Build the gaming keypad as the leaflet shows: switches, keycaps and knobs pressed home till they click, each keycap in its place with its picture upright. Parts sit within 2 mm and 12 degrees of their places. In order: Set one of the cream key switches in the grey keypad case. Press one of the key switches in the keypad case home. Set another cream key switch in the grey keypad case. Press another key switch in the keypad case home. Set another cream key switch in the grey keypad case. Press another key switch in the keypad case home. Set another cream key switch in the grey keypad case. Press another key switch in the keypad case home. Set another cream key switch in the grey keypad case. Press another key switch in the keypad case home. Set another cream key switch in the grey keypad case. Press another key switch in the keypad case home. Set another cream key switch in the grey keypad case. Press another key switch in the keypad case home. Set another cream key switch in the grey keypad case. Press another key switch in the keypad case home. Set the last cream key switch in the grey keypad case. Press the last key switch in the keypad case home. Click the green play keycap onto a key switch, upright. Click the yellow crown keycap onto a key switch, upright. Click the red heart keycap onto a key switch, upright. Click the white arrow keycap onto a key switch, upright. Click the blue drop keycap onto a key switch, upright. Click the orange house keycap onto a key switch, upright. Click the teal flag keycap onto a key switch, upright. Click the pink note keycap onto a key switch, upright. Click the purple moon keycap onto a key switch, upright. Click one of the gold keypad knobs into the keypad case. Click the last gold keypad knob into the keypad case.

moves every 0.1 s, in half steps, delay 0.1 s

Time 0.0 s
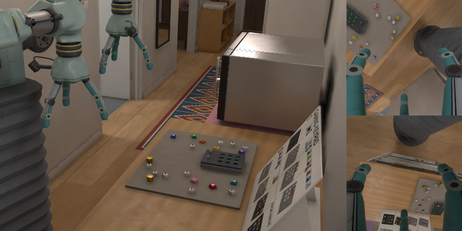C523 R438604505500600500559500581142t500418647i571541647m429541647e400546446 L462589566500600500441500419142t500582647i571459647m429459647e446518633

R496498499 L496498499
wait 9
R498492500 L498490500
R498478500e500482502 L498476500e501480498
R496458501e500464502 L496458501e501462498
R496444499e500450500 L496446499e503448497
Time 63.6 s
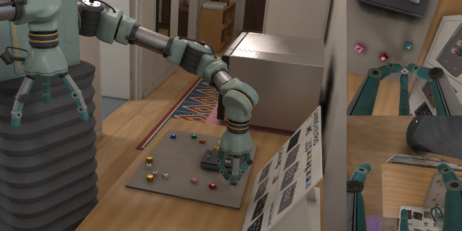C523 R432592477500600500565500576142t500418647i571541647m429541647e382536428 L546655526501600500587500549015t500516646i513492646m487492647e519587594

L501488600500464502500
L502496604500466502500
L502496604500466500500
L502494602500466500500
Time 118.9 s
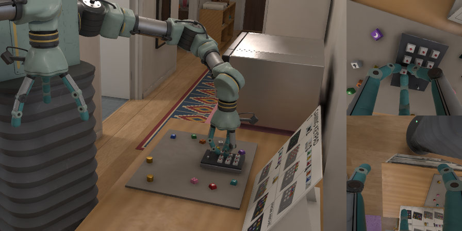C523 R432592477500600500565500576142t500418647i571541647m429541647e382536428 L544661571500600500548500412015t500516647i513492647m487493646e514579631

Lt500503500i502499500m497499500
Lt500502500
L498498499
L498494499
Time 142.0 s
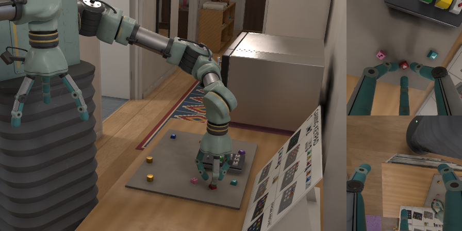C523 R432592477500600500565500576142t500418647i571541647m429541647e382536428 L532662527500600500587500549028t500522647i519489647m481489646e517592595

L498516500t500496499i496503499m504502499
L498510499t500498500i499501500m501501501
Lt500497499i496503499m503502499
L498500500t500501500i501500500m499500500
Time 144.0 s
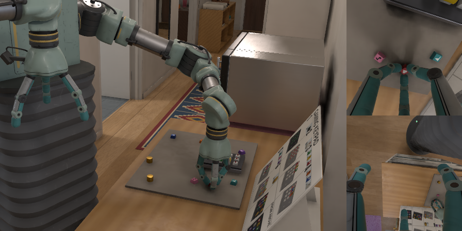C523 R432592477500600500565500576142t500418647i571541647m429541647e382536428 L532664527500600500588500548015t500514646i513493647m486492646e517592595

L506450517500524500500
L521446534500538500500
L538452557500548500500
L553466576500554500500
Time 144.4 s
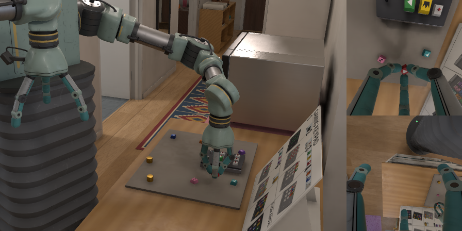C523 R432592477500600500565500576142t500418647i571541647m429541647e382536428 L536655533500600500596500529015t500514646i513493647m486492646e519585601

L559482585500558500500
L560492586500558500500
L555496585500558500500
L546496571500554500500
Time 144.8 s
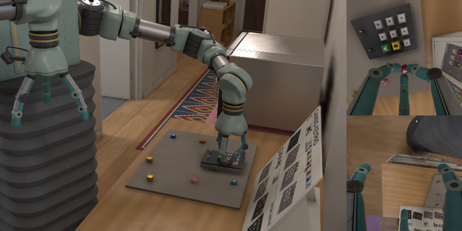C523 R432592477500600500565500576142t500418647i571541647m429541647e382536428 L546653546500600500600500497014t500514646i513493647m486492646e519581609

L533498552500548500500
L517502529500536500500
L507504513500522500500
L499506502
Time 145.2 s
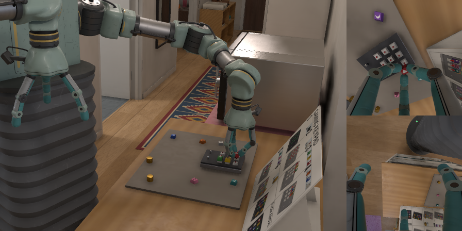C523 R432592477500600500565500576142t500418647i571541647m429541647e382536428 L552654555500600500595500468014t500514646i513493647m486492646e519578616

L498508499
L496510499
Lt500498500i495502498m505502498
L496502501
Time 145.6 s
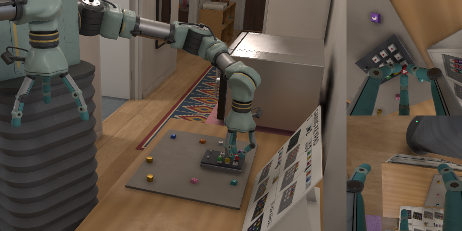C523 R432592477500600500565500576142t500418647i571541647m429541647e382536428 L552656555500600500594500467014t500514646i513493647m486492646e519579615

hold
hold
hold
L498500500500506498500
L498502500500508498500
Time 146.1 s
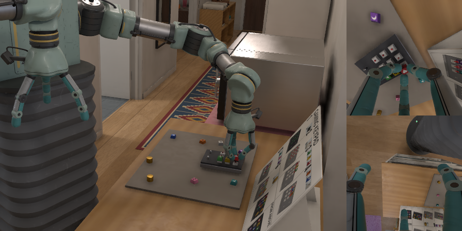C523 R432592477500600500565500576142t500418647i571541647m429541647e382536428 L552656555500600500594500467014t500515647i513493647m486492646e519579615

L497504503500508500500
L497504503
L496506501
L498506499
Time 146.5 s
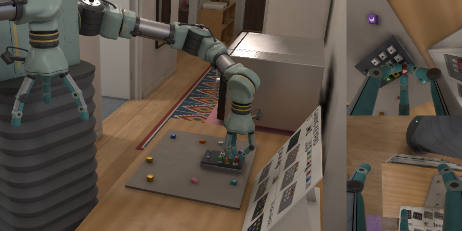C523 R432592477500600500565500576142t500418647i571541647m429541647e382536428 L552657556500600500593500463014t500515647i513493647m486492646e518580616

L498504499
L498502499
L496500501
hold
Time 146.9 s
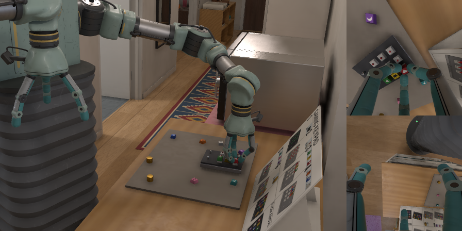C523 R432592477500600500565500576142t500418647i571541647m429541647e382536428 L553659555500600500593500463014t500515647i513493647m486492646e518581615

hold
hold
hold
L498500500t500496497i494502497m506503497
L498504500t500492496i490505495m510505495
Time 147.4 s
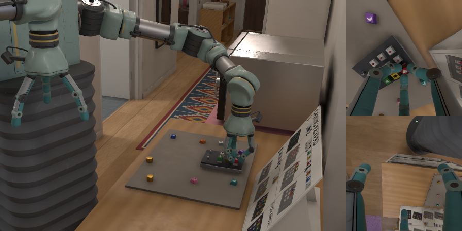C523 R432592477500600500565500576142t500418647i571541647m429541647e382536428 L552659556500600500593500463014t500515647i513493647m486492646e518581615

L498506500t500492496i489505494m512506494
L498506500
L496506501
hold
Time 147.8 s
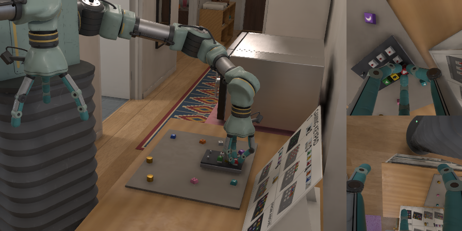C523 R432592477500600500565500576142t500418647i571541647m429541647e382536428 L553660556500600500593500463013t500513646i512493646m486492646e518581615

Lm511505495
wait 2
L496500501t500497499i494503498m506503498
L496496501t500501500i499500500m501500500
L499492502t500502500i501499500m499499500
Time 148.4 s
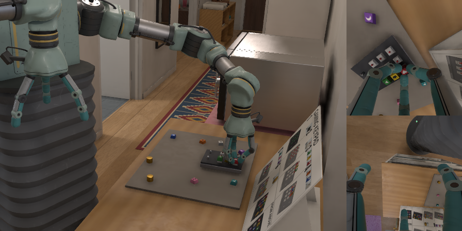C523 R432592477500600500565500576142t500418647i571541647m429541647e382536428 L553659556500600500593500463014t500514646i513493647m486492646e518581615

L499488502t500502500i502499500m498499500
L499480502t500502500i502498500m497499500
L495472503500502500500t500499500i500500499m501500500
L493468512500510500500t500505500i504497500m497498500
